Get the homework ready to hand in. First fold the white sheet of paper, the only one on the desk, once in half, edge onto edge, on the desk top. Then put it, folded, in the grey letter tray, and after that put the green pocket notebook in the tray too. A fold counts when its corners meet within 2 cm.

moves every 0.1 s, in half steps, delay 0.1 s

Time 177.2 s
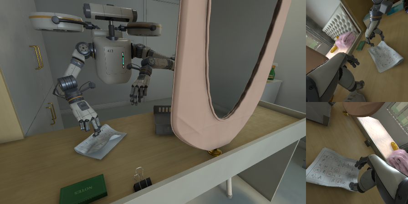C521 R434589387494600504583507445052t515513625i524580625m507580625r490540566l478539559e376562445 L482566421496599484526516595052t514487624i524420626m506421625r490459565l478460559e537529502

R484520477495474489500r500500501 L430560446503518499500
R488528482496480492500i500501500m500501500r500500501 L430562446503518499500
R494536491i500501500 L430560446501518498500
R498534499 L437560454501516498500
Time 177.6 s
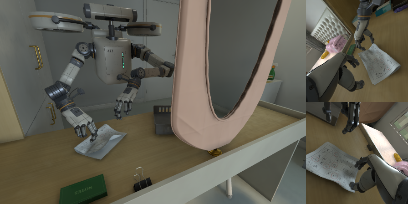C521 R431594382502600499593498462050t515514625i524579625m507579625r490540566l478539560e374560444 L464582408495599489540512591051t514487624i524420626m506421625r490460566l479461559e525536486

R501518503 L456560466501510498500
L476558479500506500500e464518481
R502500501500498500500 L491554492e482516495
R500500500 L499542497
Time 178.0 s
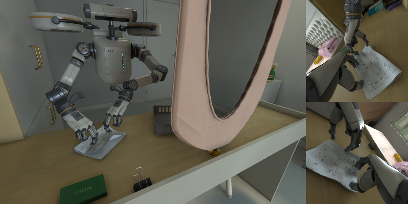C521 R431598382502600499593498462050t515514625i524579625m507579625r490540566l478539560e374561445 L456593402495599491547510588051t514487624i524420626m506421625r490460566l479461559e514540478

L500522500
hold
hold
hold
hold
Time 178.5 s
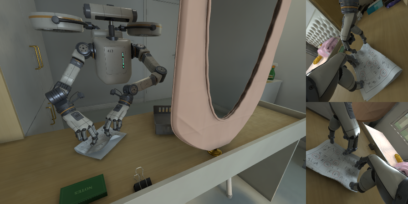C521 R431598382502600499593498463050t515514625i524579625m507579625r490540566l478539560e374561445 L456599401495599490547511588051t514487624i524420626m506421625r490460566l479461559e512543478

R500506500t500499500i500501500m500501500 L500508500499500502500i500499500m500499500
R498512499t500497500i500503500m500503500 L500516500496500502500t501502501i500498500m500498500
R498520499499500497500 L503522499497498501500m500498500
R497522501 L501526498501498498500
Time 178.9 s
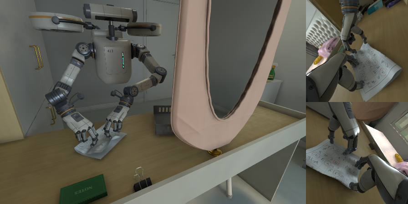C521 R431599382502600499593498463052t515513625i524581625m507580625r490540566l478539560e375562445 L456600401494599489547512587053t515487624i524420626m506420625r490460566l479461559e512544479

R496522499500502500500 L498524496508496496500
R497520498 L499522494514494493500
R497520498 L499518497512496493500
R496518499501502503500 L498516499507498497500
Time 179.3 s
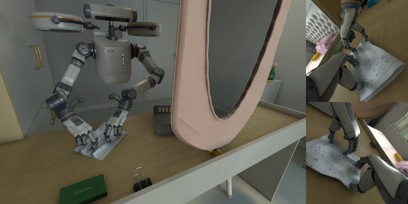C521 R430604381503600499593497462056t515511625i524582625m507582625r490540566l478539560e375563447 L456606400498600495544505590056t516489625i524419626m506418625r490460566l479461559e508545477

R497516501 L500510500t500499500
R498514499 L502510501
hold
Rt499500500
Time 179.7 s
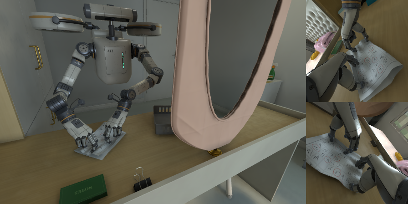C521 R430606381501600499592498461056t516511624i524582625m507582625r490540566l478539560e375563447 L456606400499600497544503590056t515489625i524419626m506418625r490460566l479461559e507544476

Lt500499499
hold
L502508501t500498500
R498500499t498500500 L502502501
R497492501 L502496501
